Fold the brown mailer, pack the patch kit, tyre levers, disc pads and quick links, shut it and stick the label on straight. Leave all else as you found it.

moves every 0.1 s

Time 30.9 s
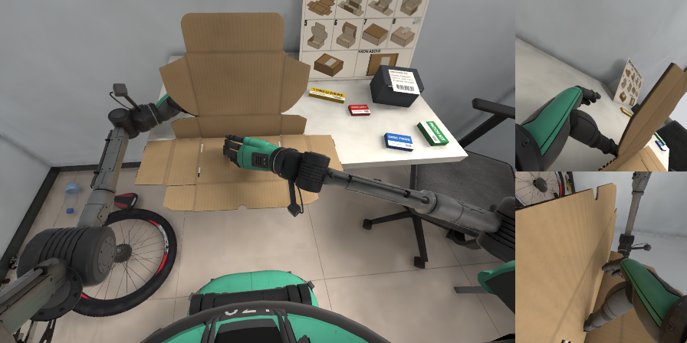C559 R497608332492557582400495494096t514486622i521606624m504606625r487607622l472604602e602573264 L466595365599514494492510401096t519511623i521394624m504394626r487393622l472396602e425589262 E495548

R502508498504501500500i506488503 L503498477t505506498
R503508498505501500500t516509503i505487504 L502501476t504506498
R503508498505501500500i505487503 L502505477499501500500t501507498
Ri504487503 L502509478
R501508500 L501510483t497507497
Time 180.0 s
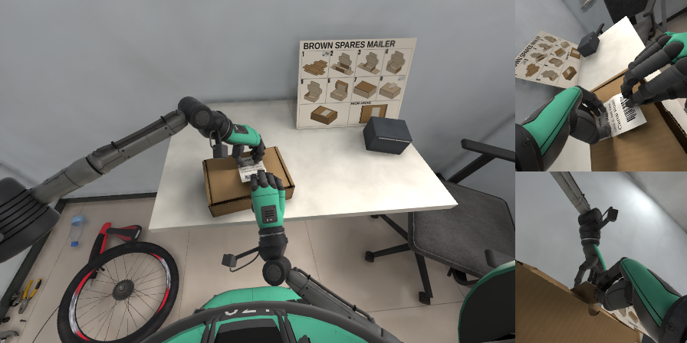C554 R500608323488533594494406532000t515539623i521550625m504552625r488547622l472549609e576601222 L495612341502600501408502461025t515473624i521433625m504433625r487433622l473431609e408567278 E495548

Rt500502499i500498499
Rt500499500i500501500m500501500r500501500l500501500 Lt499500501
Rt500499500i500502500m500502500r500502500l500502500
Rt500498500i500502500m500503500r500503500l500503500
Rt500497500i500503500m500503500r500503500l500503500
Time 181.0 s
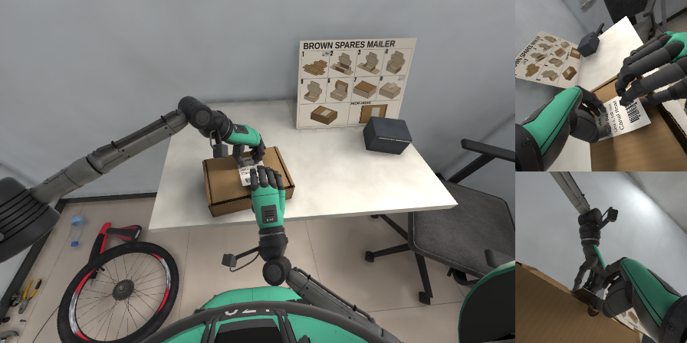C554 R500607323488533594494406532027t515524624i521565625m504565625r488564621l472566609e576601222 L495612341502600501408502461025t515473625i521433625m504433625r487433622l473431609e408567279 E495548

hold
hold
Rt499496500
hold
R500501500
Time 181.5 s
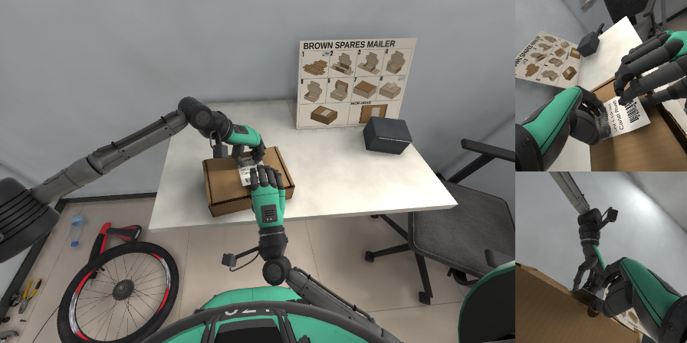C554 R500607323488533594494406532028t515523624i521566625m504566626r488566621l472569609e576601222 L495612341502600501408502461025t515473624i521433625m504433625r487433622l473431609e408567278 E495548

R502499496 Lt500500501
R503497491t499496501 Lm500500501
R504496486t499498500e510496494
R504495483t498501500 Lt497500501
R505495482 Lt496502501
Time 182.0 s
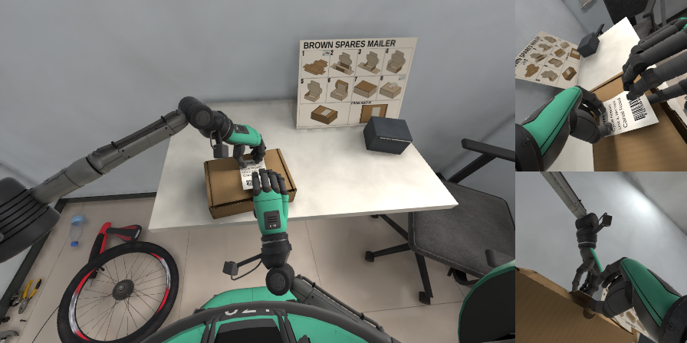C554 R501605318488533594494406532032t517519625i521566625m504566626r488566621l472569609e579599220 L495612341502600501408502462022t520471624i521433625m504434625r487433622l473431609e408567278 E495548

R505496482t497504499 Lt493503501
R504497487t497505499 Lt492504501
Rt497505499 Lt492506501
R500499498500500500500t497505499 Lt492507501
hold
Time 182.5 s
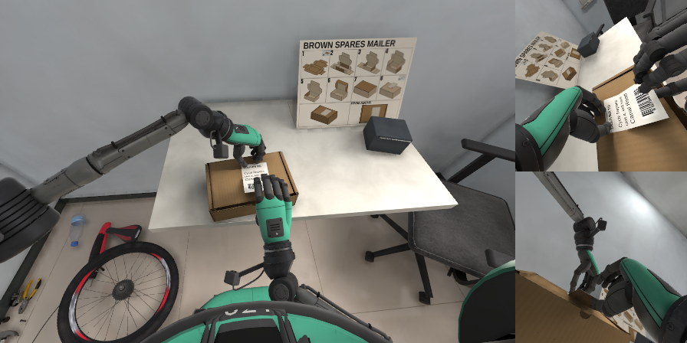C554 R502605314488532594494405532028t515523625i521566625m504566626r488566621l472569609e581598217 L495612341502600501408503461021t518470624i521433625m504433626r487433622l473431609e408567278 E495548

Rt497504499 Lt491508501
R500500502 L497509501500500500500t491509501m500499499
R500500504t498503499 L497507501t491509501
R500500504t498502499 L497499501t491510501
L498491499t491511501
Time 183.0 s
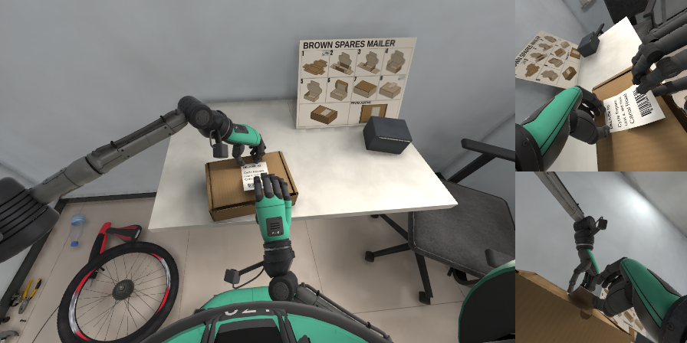C554 R502605315488533594494405532024t513527624i521566625m504566626r488566621l472569609e581598217 L495611341502600501408502461028t510476625i521433625m504433625r487433622l473431609e408567278 E495548

Rt501500500 L502487492500501500500m500501501
Rt502500501 L506488484500502500500t504497500
R501500500 L509492480500503500500t507494499
R503500500 L508495480500504500500
R504500501 L505497487t503497500
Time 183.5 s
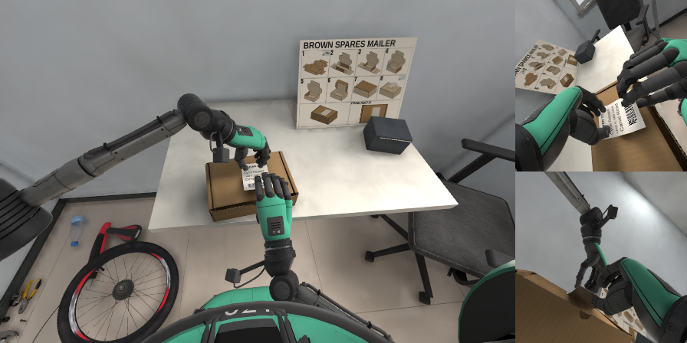C554 R503605315488533594494405532024t515527625i521566625m504566626r488566621l472569609e581598217 L498606332502600501406502465026t514474624i521433625m504434626r487433622l473431609e406567277 E495548

R504500501 L502499495
hold
hold
hold
R508500501
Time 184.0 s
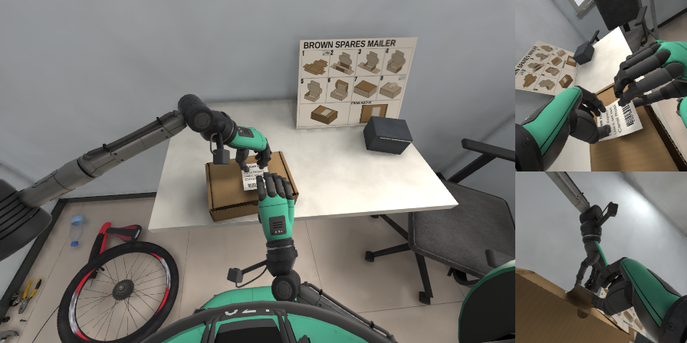C554 R504605315488533594494406532024t515527625i521566625m504566626r488566621l472569609e582597217 L498606332502600501406502466025t515473625i521433625m504434626r487433622l473431609e406567277 E495548

R516499502
R520499502
R520500502
R519500502
R517500502
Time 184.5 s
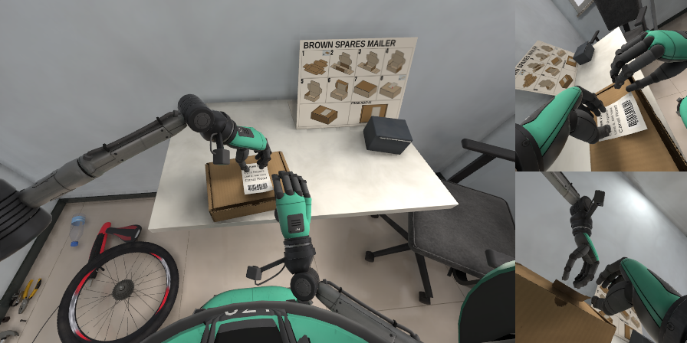C554 R514604316488533594494406532024t515527625i521566625m504566626r488566621l472569609e589593217 L498606332502600501406502466025t515473625i521433625m504434626r487433622l473431609e406567277 E495548

R511500502
hold
R501500500
hold
R502499498 L500501499
R511494490 L501508495
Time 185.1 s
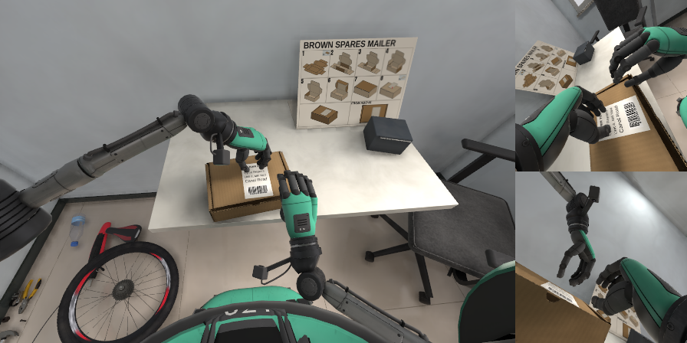C554 R517604316488533594494406532024t515527625i521566625m504566626r488566621l472569609e592592216 L498607331502600501406502466025t515473625i521433625m504434626r487433622l473431609e406567277 E495548

R522489483e526479494 L502515492
R532487481 L502518493
R539487484 L501515497
R546489487 L500510499
R550489489 L499507499
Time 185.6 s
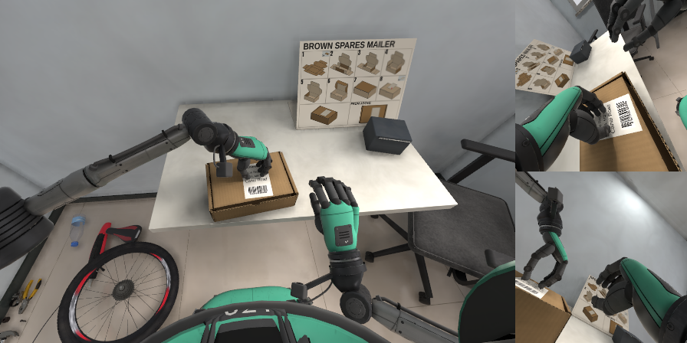C554 R536598307488533594494406532024t515527625i521566625m504566626r488566621l472569609e609576215 L499612330502600501406502466025t514473624i521433625m504434626r487433622l473431609e406569276 E495548

R552489490 L500499498
R549489492e534441527 L501492495t502500500
R530493495 L504490486
R511497498 L505495478
R502499500 L504502476t499500500
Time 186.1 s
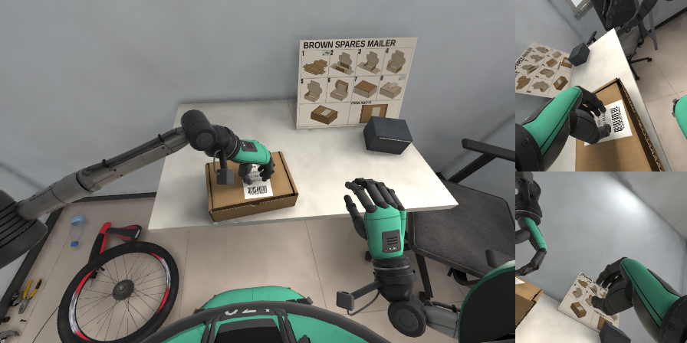C554 R552594303488533594494406532024t515527625i521566625m504566626r488567621l472569609e623553223 L500610322502600501406502466025t516473624i521433625m504434626r487433622l473431609e404569274 E495548

R500499500 L503507482t499500500
L502511491
L501514497
L500509500
hold
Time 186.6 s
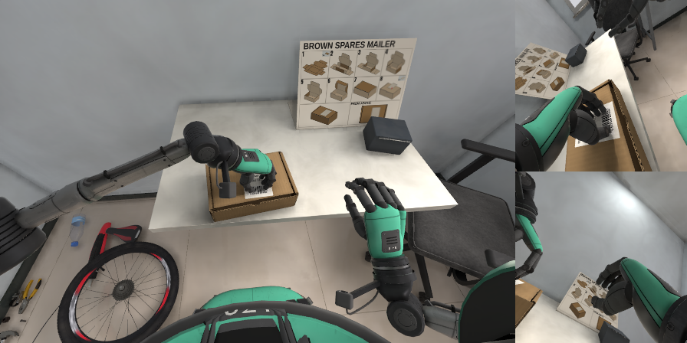C554 R552594304488533594494405532024t515527625i521566625m504566626r488567621l472569609e623554223 L501612320502600501406502466025t514474624i521433625m504434626r487433622l473431609e403571273 E495548

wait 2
Lt501499500
Lm500499499
R500500502
Lt501499501m500499500
hold
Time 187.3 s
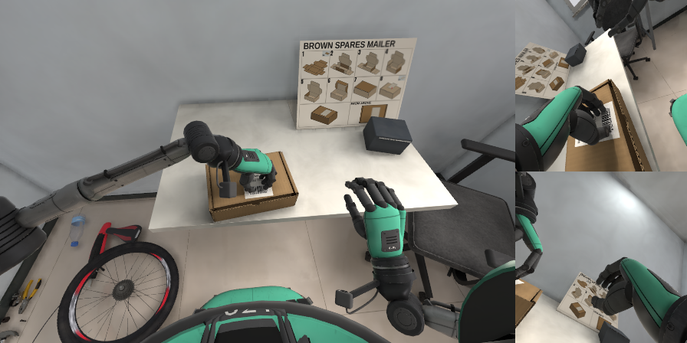C554 R552594304488533594494405532024t515527625i521566625m504566626r488567621l472569609e623554223 L501612319502600501406502466025t515473624i521433625m504433625r487433622l473431609e404571273 E495548

Lm500500501
Lt501500501
L500507500
L499495500t502500500
L497482500
L488473498t501500500
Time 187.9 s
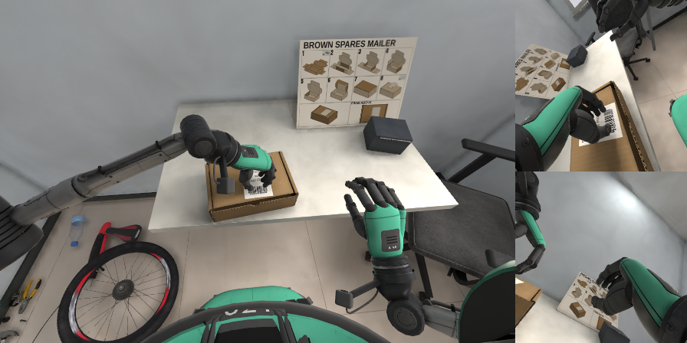C554 R552594304488533594494406532024t515527625i521566625m504566626r488567621l472569609e623554222 L500607319502600501406502466025t516473625i521433625m504433626r487433622l473431609e403570272 E495548

R500500499 L477474493t499500500e478484492
L465478490
L455480488
L450482487
L449483486
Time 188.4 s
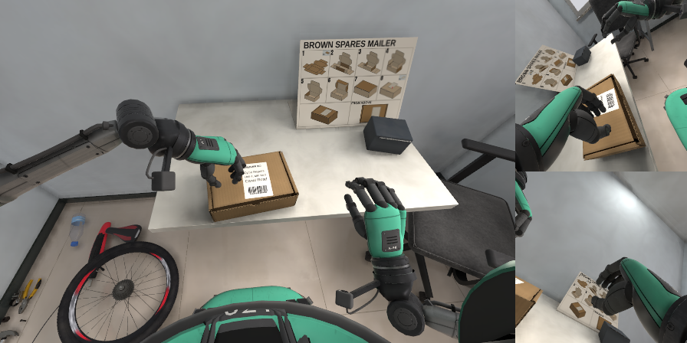C554 R552594303488533594494405532024t515527625i521566625m504566626r488567621l472569609e623554222 L479596313502600501406503465025t515473625i521433625m504433626r487433622l473431609e387560262 E495548

L449483486
L449483486
L450484487
L454485488
L471490493
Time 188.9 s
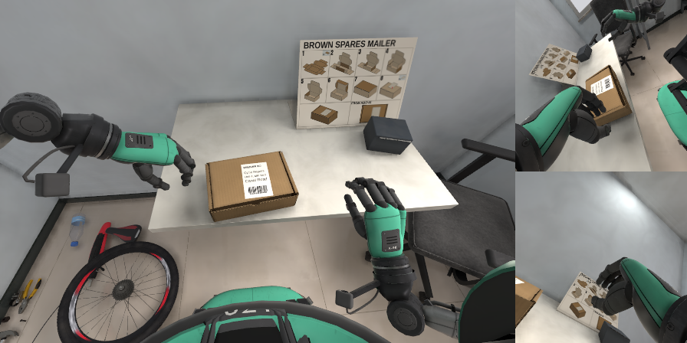C554 R552594304488533594494405532024t515527625i521566625m504566626r488567621l472569609e623554222 L454588307502600502406503465025t515473625i521433625m504433626r487433622l473431609e373545241 E495548

L489496497
hold
L500500501
hold
hold
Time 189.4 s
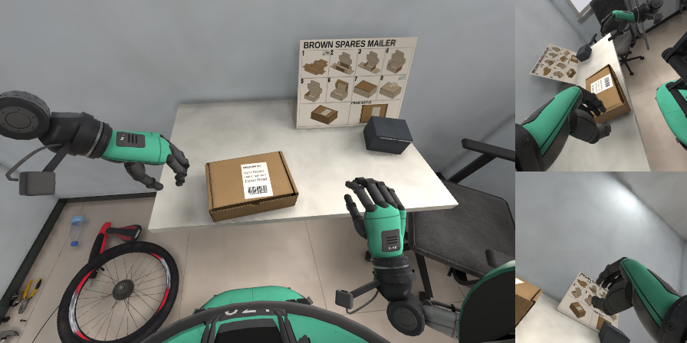C554 R552594303488533594494406532024t515527625i521566625m504566626r488567621l472569609e623554222 L453588307502600501406502466025t515473625i521433625m504433626r487433622l473431609e372543239 E495548

hold
hold
hold
hold
hold
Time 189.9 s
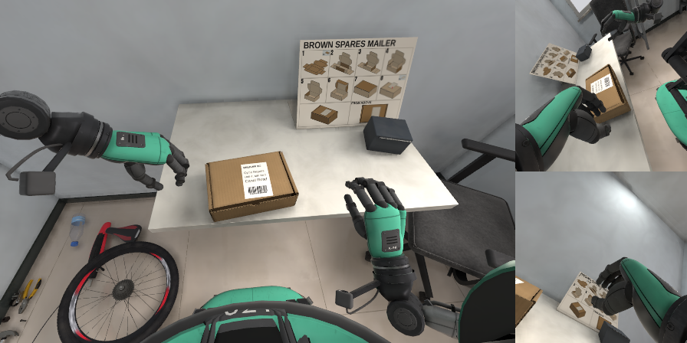C554 R552594303488533594494406532024t515527625i521566625m504566626r488567621l472569609e623554222 L453588307502600501406502466025t515473625i521433625m504433626r487433622l473431609e372543239 E495548

hold
hold
hold
hold
hold
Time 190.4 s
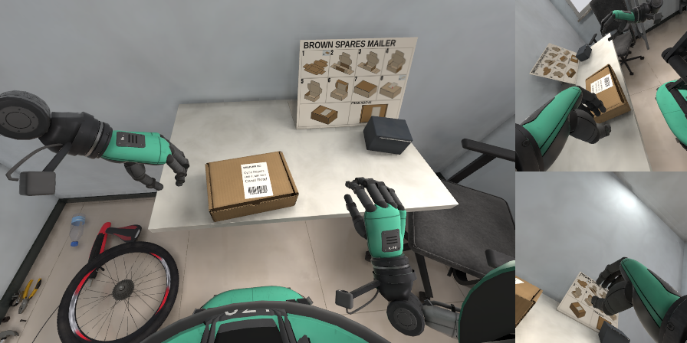C554 R552594303488533594494406532024t515527625i521566625m504566626r488567621l472569609e623554222 L453588307502600501406502466025t515473625i521433625m504433626r487433622l473431609e372543239 E495548

done
